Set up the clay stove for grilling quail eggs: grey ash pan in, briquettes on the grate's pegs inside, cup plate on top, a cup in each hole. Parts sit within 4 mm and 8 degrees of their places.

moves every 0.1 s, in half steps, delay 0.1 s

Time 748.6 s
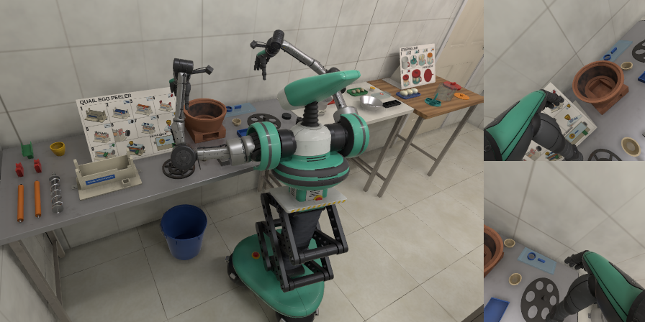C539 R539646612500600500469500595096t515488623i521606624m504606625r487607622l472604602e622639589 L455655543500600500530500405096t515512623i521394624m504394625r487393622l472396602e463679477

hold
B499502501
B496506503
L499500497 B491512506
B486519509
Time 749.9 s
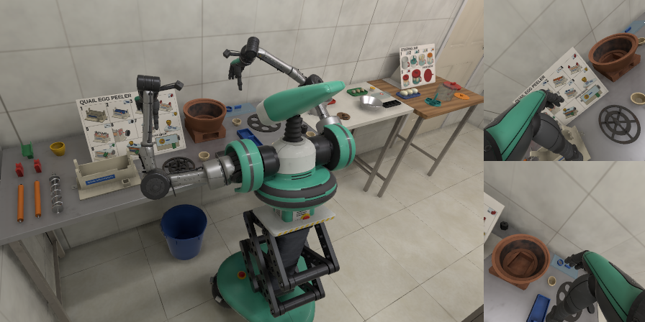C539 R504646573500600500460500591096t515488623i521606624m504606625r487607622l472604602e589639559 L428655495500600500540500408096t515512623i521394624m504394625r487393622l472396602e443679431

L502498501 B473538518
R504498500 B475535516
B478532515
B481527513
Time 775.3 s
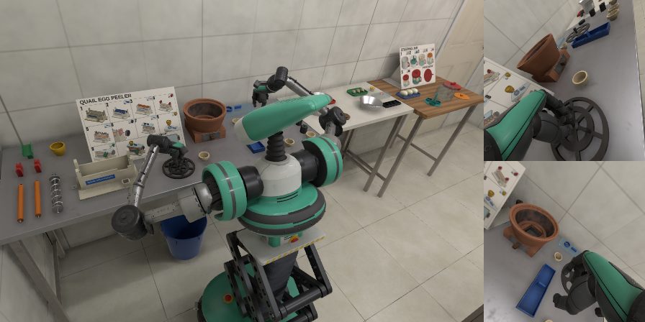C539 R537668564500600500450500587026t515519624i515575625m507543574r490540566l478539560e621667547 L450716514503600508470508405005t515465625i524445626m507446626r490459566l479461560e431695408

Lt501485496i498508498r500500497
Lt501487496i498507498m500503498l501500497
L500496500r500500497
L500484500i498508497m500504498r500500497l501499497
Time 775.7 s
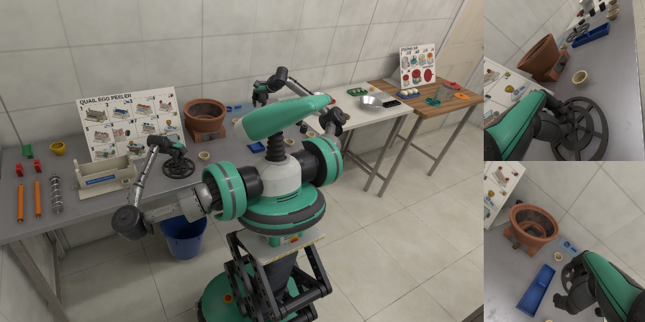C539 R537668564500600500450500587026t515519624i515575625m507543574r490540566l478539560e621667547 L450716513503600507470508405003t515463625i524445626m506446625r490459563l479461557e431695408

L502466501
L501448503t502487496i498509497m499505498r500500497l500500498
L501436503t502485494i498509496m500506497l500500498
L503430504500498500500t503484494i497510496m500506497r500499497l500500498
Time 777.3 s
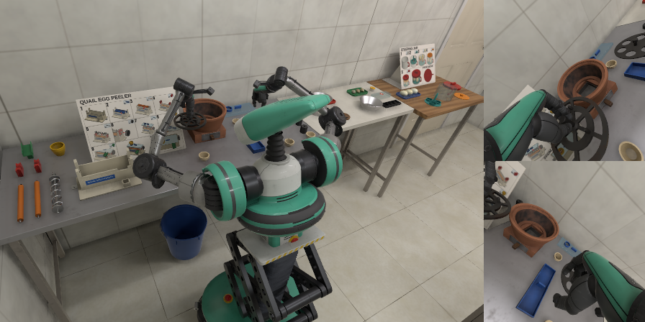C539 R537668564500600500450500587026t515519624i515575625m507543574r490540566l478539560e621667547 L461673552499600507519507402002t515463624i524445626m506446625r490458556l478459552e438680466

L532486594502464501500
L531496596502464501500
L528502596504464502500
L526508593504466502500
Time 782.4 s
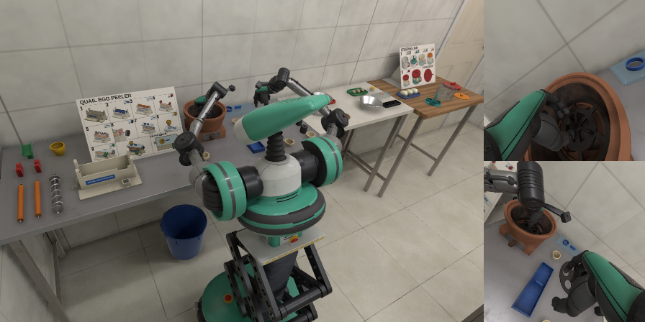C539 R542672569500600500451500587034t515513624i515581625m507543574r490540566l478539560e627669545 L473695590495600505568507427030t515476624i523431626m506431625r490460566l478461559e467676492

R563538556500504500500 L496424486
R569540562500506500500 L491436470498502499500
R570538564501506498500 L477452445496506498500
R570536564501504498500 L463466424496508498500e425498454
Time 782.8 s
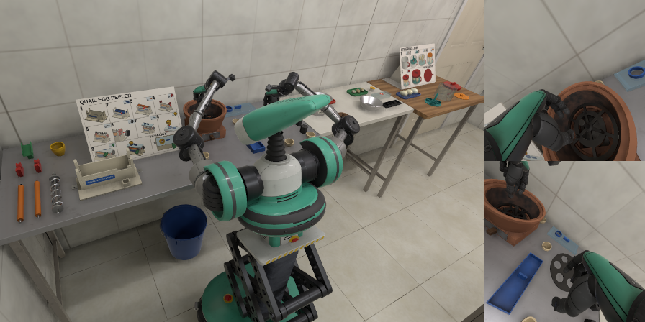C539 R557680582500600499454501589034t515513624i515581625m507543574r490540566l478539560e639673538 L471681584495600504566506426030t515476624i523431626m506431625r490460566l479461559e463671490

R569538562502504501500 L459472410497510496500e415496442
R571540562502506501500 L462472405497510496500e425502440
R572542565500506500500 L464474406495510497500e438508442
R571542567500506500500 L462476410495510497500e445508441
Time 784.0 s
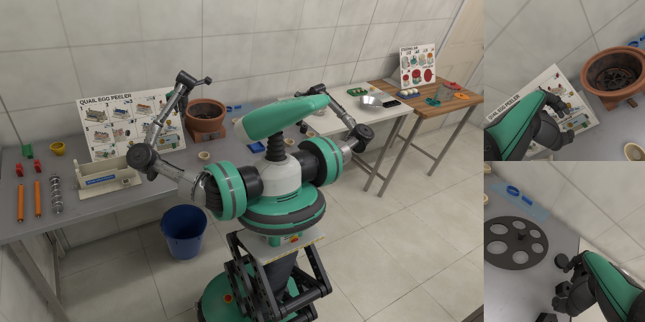C539 R601706623500600499464501593034t515513624i515581625m507543574r490540566l478539560e650676528 L451668540500600500554500416030t515476624i523431626m506431625r490460566l479461559e432668456

R533522531502504501500
R524518524
R514510512
hold
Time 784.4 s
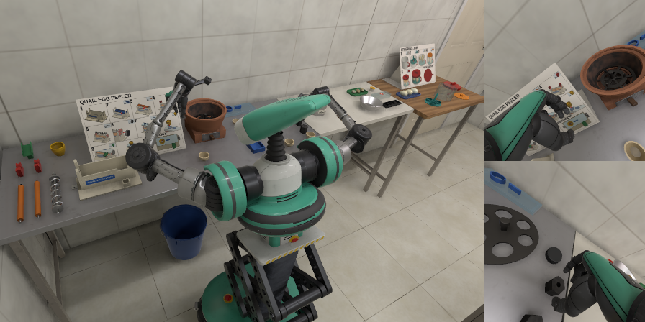C539 R606710628500600500465500594034t515513624i515581625m507543574r490540566l478539560e649677530 L451668540500600500554499416030t515476624i523431626m506431625r490460566l479461559e432668456

hold
R498498499
R498502499
R500514500500502500500
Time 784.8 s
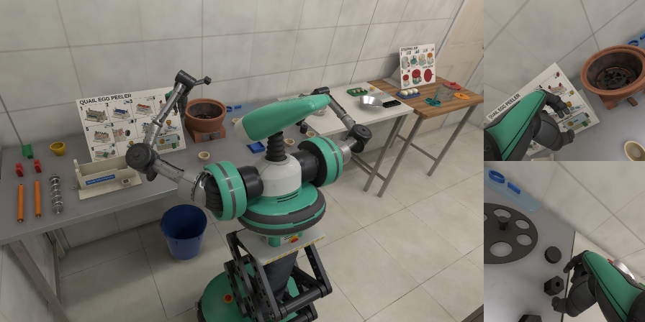C539 R606711628500600500465500594034t515513624i515581625m507543574r490540566l478539560e649677529 L451668540500600500554499416030t515476624i523431626m506431625r490460566l479461559e432668456

R502526501499504497500
R501528503
R499524502
R500514500
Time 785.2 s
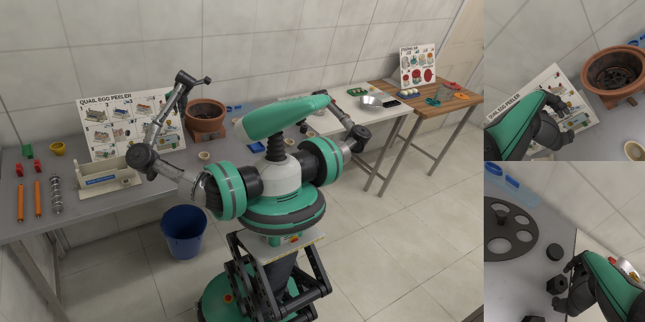C539 R607716629501600499467501594034t515513624i515581625m507543574r490540566l478539560e649678529 L451668540500600500554499416030t515476624i523431626m506431625r490460566l479461559e432668456

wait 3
Rt500501500i500499500
Rt500506500i500495500
hold
Ri500495500
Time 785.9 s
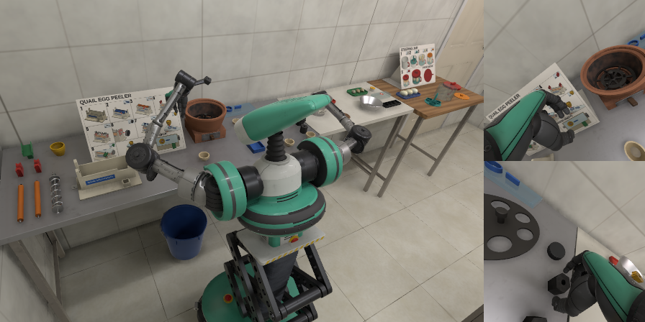C539 R607717629501600499467501594030t515516624i515578625m507543574r490540566l478539560e649678529 L451668540500600500554499416030t515476624i523431626m506431625r490460566l479461559e432668456

Rt500504500i500495500
Ri500495500
Rt500503500i500495500
Rt500503500i500495500
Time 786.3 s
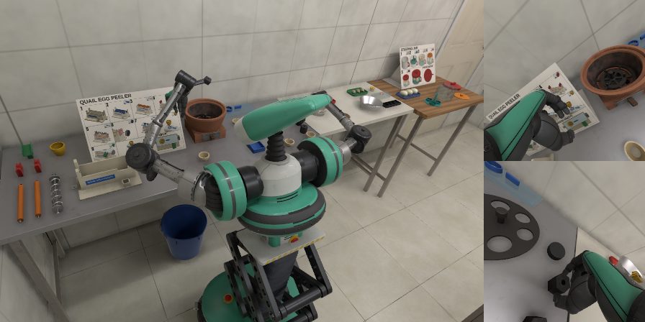C539 R607717629501600499467501594022t515520624i515572625m507543574r490540566l478539560e649678529 L451668540500600500554499416030t515476624i523431626m506431625r490460566l479461559e432668456

Rt500504500i500495500
R501500498t500504500i500494500
Rt500502500i501496499
Rt501509498i502489497m500500498r500501498l500500498
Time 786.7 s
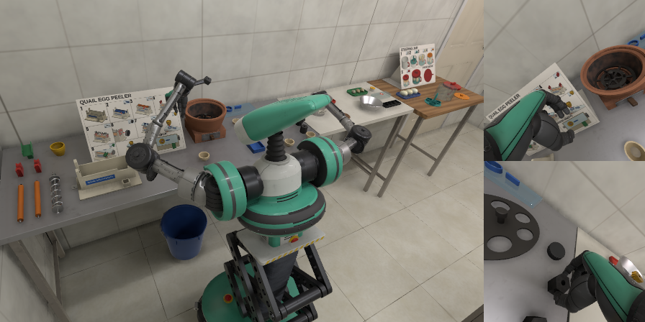C539 R607717628501600500467501594018t515523624i515568626m507543574r490540566l478539560e649678529 L451668540500600500554499416030t515476624i523431626m506431625r490460566l479461559e432668456

R500500500t501517496i502483495m500500497r500500497l501500497
R500490500t501519495i502482494m500500497r500500497
R500474500t502519495i503481494m500500497r500500497l501501497
R495454497m500500497r500500497
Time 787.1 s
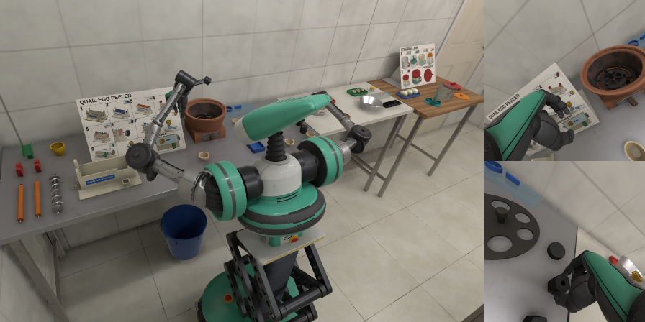C539 R607716628501600499467501594017t515523624i515567625m507544571r490540563l479539557e649678529 L451668540500600500554499416030t515476624i523431626m506431625r490460566l479461559e432668456

R484440492500498500500m500500497r500500497l500500498
R460434486500494500500m500500497r500500497l500500498
R434438479500492500500
R419442473500490500500m500500497r500501497l500501498e478490520
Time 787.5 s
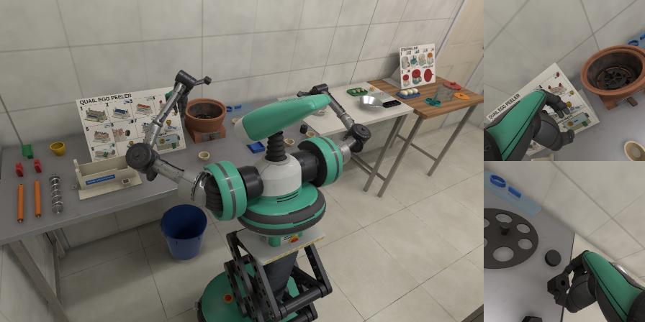C539 R601703626501600500464500593017t515524624i516567625m507544567r490540559l479540554e646677532 L451668540500600500554500416030t515476624i523431626m506431625r490460566l479461559e432668456

R414444470500488500500
R415444469500488500500
R413446468499488502500m500501498r500501499l500501499
R415444469499488502500
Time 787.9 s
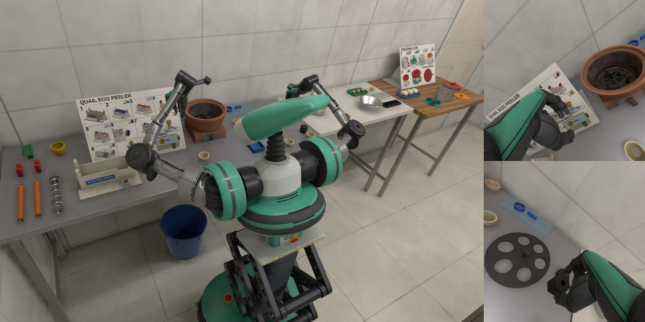C539 R582691620501600500457500590017t515524624i516567625m507544564r490541557l478541552e640675538 L451668540500600500554499416030t515476624i523431626m506431625r490460566l479461559e432668456

R417442469500488500500
R414444470500488500500r499501499
R412446469500488500500
R409452467500488500500e444480525
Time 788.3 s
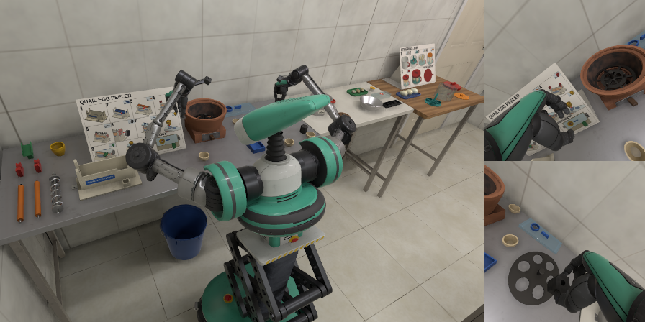C539 R564680614501600500449500586017t515524624i516567625m507545563r490542556l478542551e628673544 L451668540500600500554500416030t515476624i523431626m506431625r490460566l479461559e432668456

R407458467500488500500e443476522
R404466467499488502500
R401474468499488502500
R400482467500486500500
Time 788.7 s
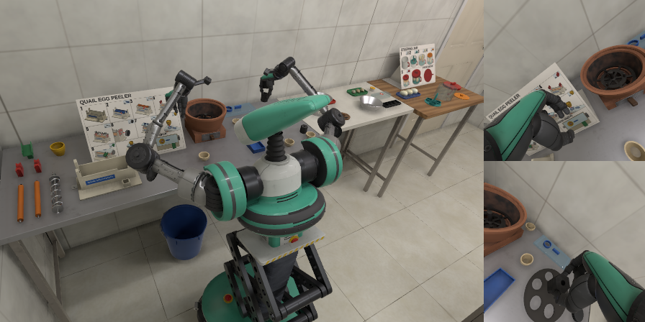C539 R543671608500600499442501581017t515524624i516567625m507545563r490542556l478542551e615668549 L451668540500600500554499416030t515476624i523431626m506431625r490460566l479461559e432668457

R401488466502486501500
R402496464502486501500
R400504463502488501500e439488504
R400512463500488500500
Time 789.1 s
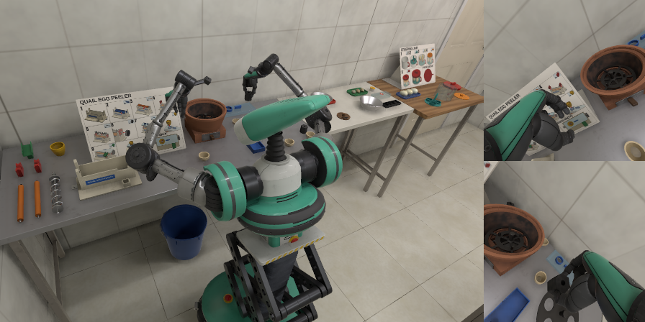C539 R522670601500600500433500575017t515524624i516567625m507545563r490542556l478542551e601666551 L451668540500600500554500416030t515476624i523431626m506431625r490460566l479461559e432668457

R402520464499486502500
R403526465501486503500
R403528465502488501500
R403528465500488500500
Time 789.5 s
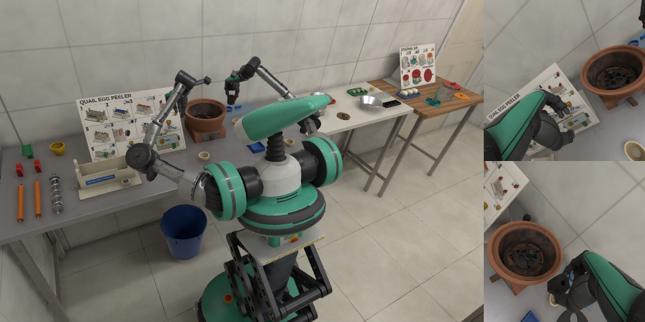C539 R500674594500600500426500568017t515524624i516567625m507545563r490542556l478542551e586666551 L450668540500600500554499416030t515476624i523431626m506431625r490460566l479461559e432668457

R404530467500488500500
R406530468501488503500
R407530467501488503500e433498476
R420536471502488501500
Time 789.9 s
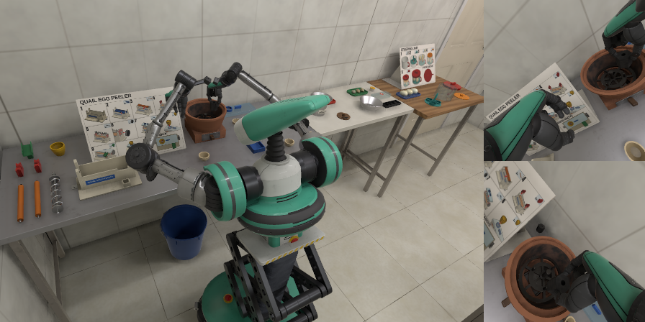C539 R479681587500600499421500561017t515524624i516567625m507545563r490542556l478542551e570667547 L450668540500600500554499416030t515476624i523431626m506431625r490460566l479461559e432668456

R441542480502492501500
R465544488501496503500
R484536496
R496522498
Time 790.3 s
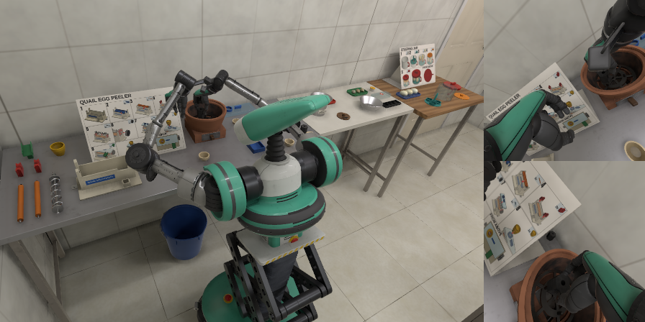C539 R468690583500600500418500557017t515524624i516567625m507545563r490542556l478542551e564670544 L450668540500600500554499416030t515476624i523431626m506431625r490460566l479461559e432668456

R501508498
hold
hold
hold
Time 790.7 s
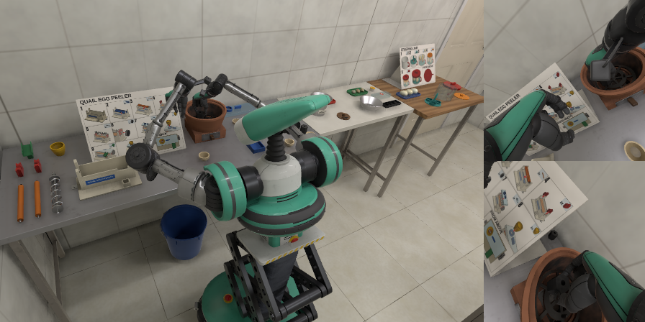C539 R467692583499600500418499557017t515524624i516567625m507545563r490542556l478542551e565671544 L450668540500600500554499416030t515476624i523431626m506431625r490460566l479461559e432668456

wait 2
R502498501
hold
Rt503519495i502482495r500501500
R501498498
hold
R501500498501498498500
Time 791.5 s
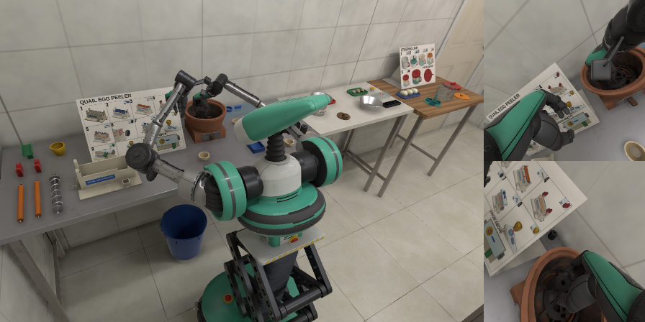C539 R468692583499600500418499557017t517524624i515567625m507545563r490543556l478542551e565671544 L450668540500600500554499416030t515476624i523431626m506431625r490460566l479461559e432668456

R500508500499496497500
R500516500499494497500
R502522501
R502526501500498500500
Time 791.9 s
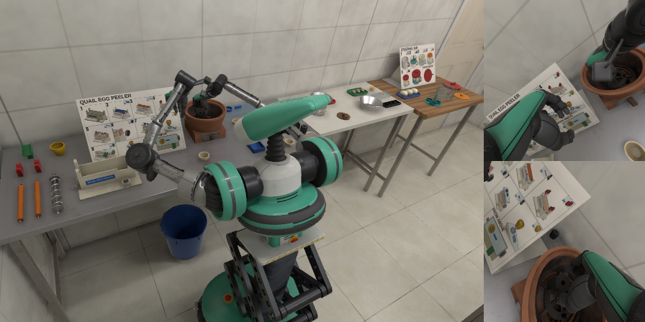C539 R468694583501600500416501554017t517524624i515567625m507545563r490543556l478542551e565672544 L450668540500600500554499416030t515476624i523431626m506431625r490460566l479461559e432668456

R502526501
R500522500
R501510498t500518495
R501504498
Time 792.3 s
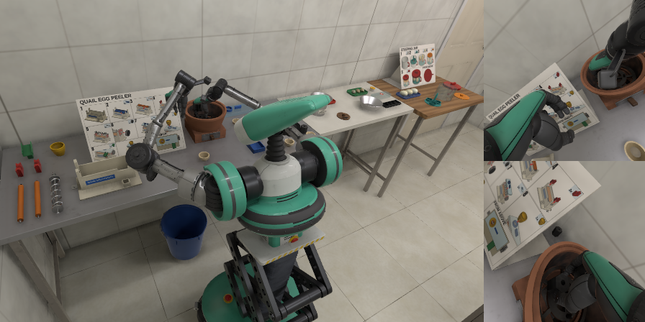C539 R468700584501600500416501554017t517524624i515567625m507545563r490543556l478542551e566675545 L450668540500600500554499416030t515476624i523431626m506431625r490460566l479461559e432668456

hold
hold
Rt500513497i502487496
Rt500504499i500496499
Rt500499500i500501500
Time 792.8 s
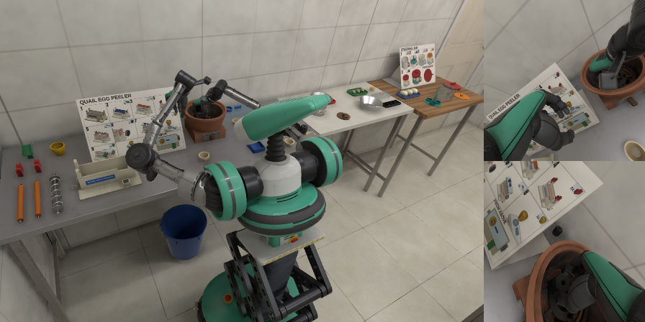C539 R468700583501600500416501554018t516523624i515567625m507545563r490543556l478542551e566675545 L450668540500600500554499416030t515476624i523431626m506431625r490460566l479461559e432668456

Rt500499500i500501500
Rt500498500i500502500
Rt500498500i500502500
Rt500494500i500508500m500499502r500499502l500499501
Rt500494500m500499506r500498503
Rt500497500m500498507r500497504l501498505
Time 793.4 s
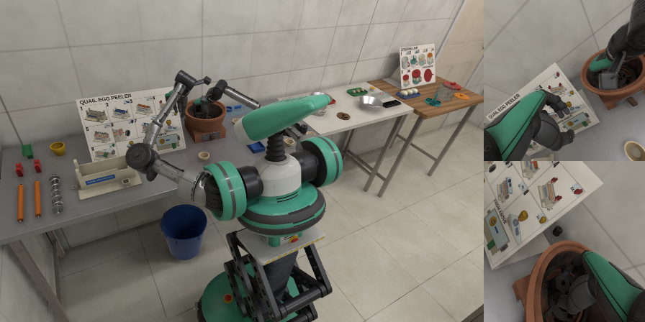C539 R468700583501600500416501554026t516518624i514574626m507544564r490542557l478541552e566675545 L450668540500600500554499416030t515476624i523431626m506431625r490460566l479461559e432668456

Rm499500506r500499506l500500504
R500496500m499500505l500499503
R500484500m500501504r500500504l500500502
R499466497
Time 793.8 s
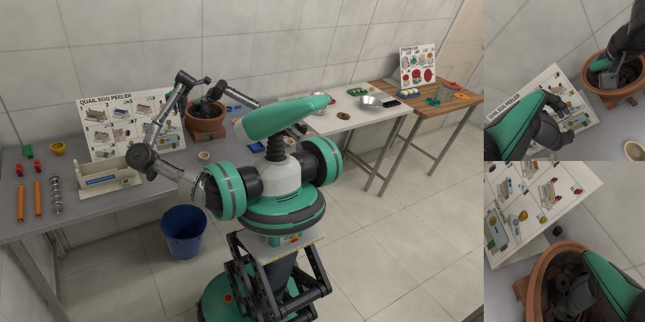C539 R468699584501600500416501554029t516516624i515577625m506543572r490541563l478540556e565674545 L450668540500600500554499416030t515476624i523431626m506431625r490460566l479461559e432668456

R499446497r500500502l501500502
R498432499
R499430502
R500436500l500500501e486456488
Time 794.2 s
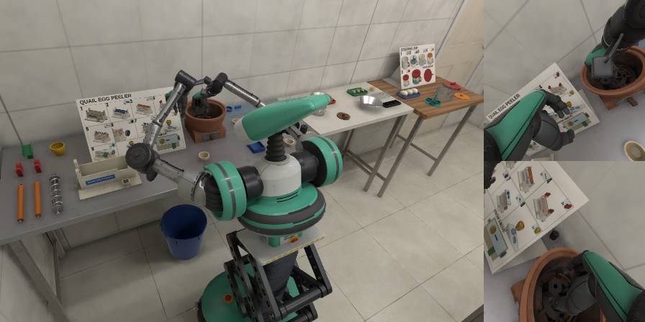C539 R467688583501600500416501554029t516516624i515577625m507544574r490540566l479540558e562667543 L451668540500600500554499416030t515476624i523431626m506431625r490460566l479461559e432668456

R500454500
R500470500
R500486500
hold
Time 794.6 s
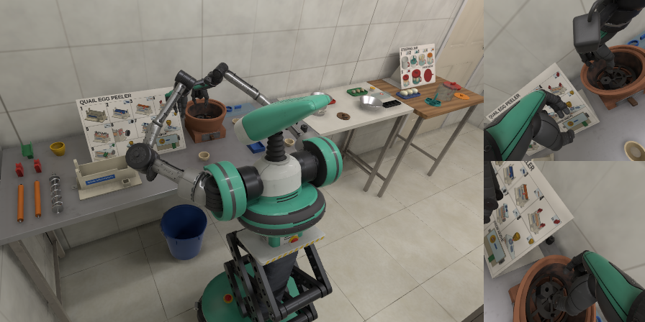C539 R467679583501600500416501554029t516516624i515577625m507544574r490540566l478539559e560662541 L451668540500600500554499416030t515476624i523431626m506431625r490460566l479461559e432668456

hold
B500500499
B502499491
B505496478
B508494464
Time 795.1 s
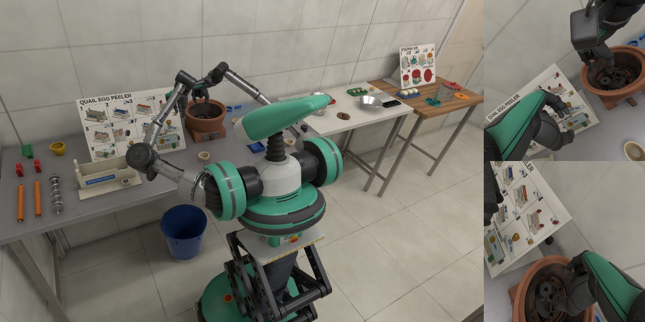C539 R470678585501600500417501555029t516516624i515577625m507544574r490540566l478539559e564662542 L452668542501600500552500415030t515476624i523431626m506431625r490460566l479461559e433668461

R504502505t499500500 B510492452
B512490441
B514489433
B515488427
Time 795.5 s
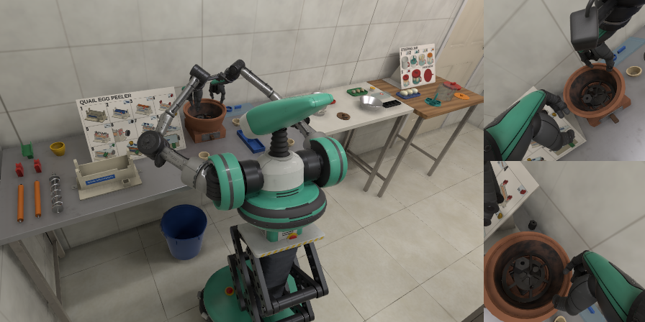C539 R496679603501600500426501567029t515516624i515577625m507544574r490540566l478540559e584662546 L472668563500600500539499408030t515476624i523431626m506431625r490460566l479461559e441668488

B515488426
B514488428
B513489433
B512490441
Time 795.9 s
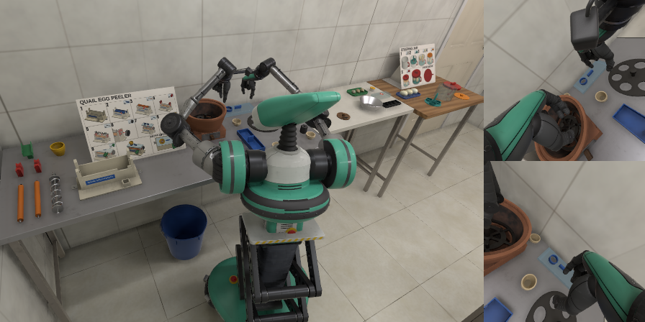C539 R536679621501600499442501582029t515516624i515577625m507544574r490540566l478540559e609662546 L504668587500600499518499402030t515476624i523431626m506431625r490460566l479461559e458668520

B510492451
B508494464
B505497479
hold
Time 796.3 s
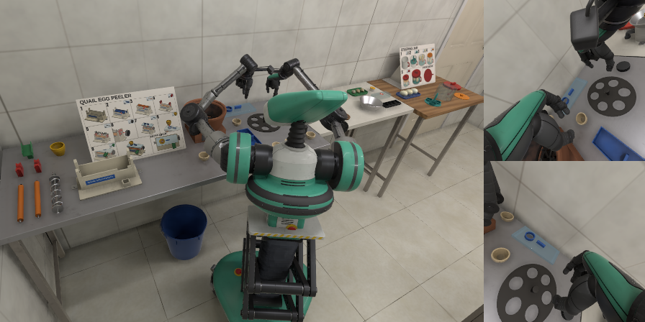C539 R562679627500600499453501588029t515516624i515577625m507544574r490540566l478540559e622662544 L526668597500600499505499400030t515476624i523431626m506431625r490460566l479461559e469668534

hold
hold
hold
hold
